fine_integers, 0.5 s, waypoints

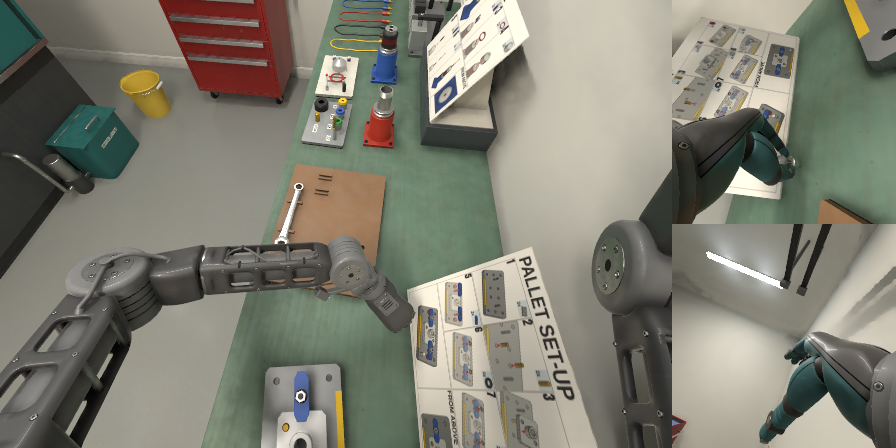R 604 -151 1692, 90 23 -37, 38 -1 92, 96, tips 15 -12 123, 21 106 124, 4 106 125, -13 107 122. L 389 -107 935, 26 -29 -92, 73 69 0, 5, tips 15 -33 124, 16 -61 125, 6 -44 74, -10 -40 67. Base. Head 6 60. Camera 226 7 1598, 49 5 -87, 11 -99 0
60449,-15110,169216,14217,16451,12108,9600,1495,-1204,12306,2111,10568,12423,396,10636,12531,-1254,10672,12162,38888,-10734,93462,10971,25401,-2270,462,1539,-3280,12426,1578,-6122,12546,597,-4361,7440,-981,-4016,6650,0,0,0,1102,10501

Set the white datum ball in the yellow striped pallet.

60449,-15105,169216,14216,16452,12108,9600,1492,-1200,12307,2112,10562,12425,393,10631,12533,-1256,10666,12164,38893,-10735,93468,10971,25401,-2270,23,1554,-3913,12354,1679,-5363,12555,587,-4391,7480,-1005,-4018,6685,-3,0,0,1098,10501
